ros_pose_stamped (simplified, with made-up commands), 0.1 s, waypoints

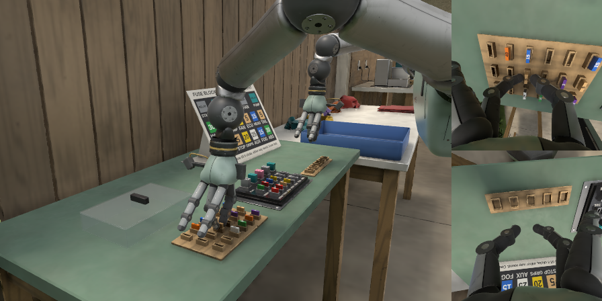R 416 -269 101, 2 12 -99, 18 98 12, 20, tips 0 -20 145, 23 96 135, 0 18 146, -23 103 129. L 531 318 32, 2 12 -99, -17 -98 -13, 10, tips 0 15 145, 23 -102 129, 0 -13 147, -23 -100 131. Base. Camera 262 951 373, 36 -90 -26, -93 -37 -1
right_pose: {position: {x: 0.4162, y: -0.2689, z: 0.1012}, orientation: {x: 0.088, y: 0.994, z: 0.060, w: 0.005}}
right_gripper: {position: 0.0203}
right_thumb: {thumb_x: 0.0000, thumb_y: -0.0197, thumb_z: 0.1450}
right_index: {index_x: 0.0230, index_y: 0.0956, index_z: 0.1352}
right_middle: {middle_x: 0.0000, middle_y: 0.0183, middle_z: 0.1464}
right_ring: {ring_x: -0.0230, ring_y: 0.1028, ring_z: 0.1291}
left_pose: {position: {x: 0.5306, y: 0.3181, z: 0.0318}, orientation: {x: -0.994, y: 0.087, z: -0.006, w: 0.063}}
left_gripper: {position: 0.0099}
left_thumb: {thumb_x: 0.0000, thumb_y: 0.0147, thumb_z: 0.1453}
left_index: {index_x: 0.0230, index_y: -0.1024, index_z: 0.1291}
left_middle: {middle_x: 0.0000, middle_y: -0.0130, middle_z: 0.1468}
left_ring: {ring_x: -0.0230, ring_y: -0.1004, ring_z: 0.1312}
base: {forward: 0.0000, left: 0.0000, turn_left: 0.000}

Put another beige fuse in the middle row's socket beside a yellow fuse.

right_pose: {position: {x: 0.4163, y: -0.2698, z: 0.1008}, orientation: {x: 0.088, y: 0.994, z: 0.060, w: 0.005}}
right_gripper: {position: 0.0204}
right_thumb: {thumb_x: 0.0000, thumb_y: -0.0190, thumb_z: 0.1444}
right_index: {index_x: 0.0230, index_y: 0.0996, index_z: 0.1315}
right_middle: {middle_x: 0.0000, middle_y: 0.0179, middle_z: 0.1463}
right_ring: {ring_x: -0.0230, ring_y: 0.1027, ring_z: 0.1291}
left_pose: {position: {x: 0.5305, y: 0.3187, z: 0.0322}, orientation: {x: -0.994, y: 0.088, z: -0.007, w: 0.063}}
left_gripper: {position: 0.0055}
left_thumb: {thumb_x: 0.0000, thumb_y: 0.0107, thumb_z: 0.1453}
left_index: {index_x: 0.0230, index_y: -0.1025, index_z: 0.1290}
left_middle: {middle_x: 0.0000, middle_y: -0.0090, middle_z: 0.1468}
left_ring: {ring_x: -0.0230, ring_y: -0.1025, ring_z: 0.1292}
base: {forward: 0.0002, left: -0.0004, turn_left: 0.000}
